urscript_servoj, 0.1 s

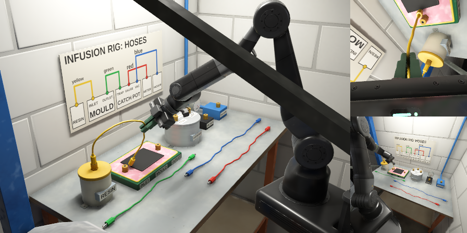R joints -40 30 94 26 9 -74, 537 348 225, 52 53 -67, -84 17 -51, 5. Torso joints 483. Base. Camera -465 939 782, 74 -54 -40, -60 -80 -1
servoj([-0.7010, 0.5164, 1.6458, 0.4557, 0.1656, -1.2854])
rq_move(243)
set_torso([0.483])
set_base([0.000, 0.000, 0.0000])

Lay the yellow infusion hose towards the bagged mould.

servoj([-0.6719, 0.5139, 1.6538, 0.4433, 0.2569, -1.3567])
rq_move(254)
set_base([0.000, 0.000, 0.0001])
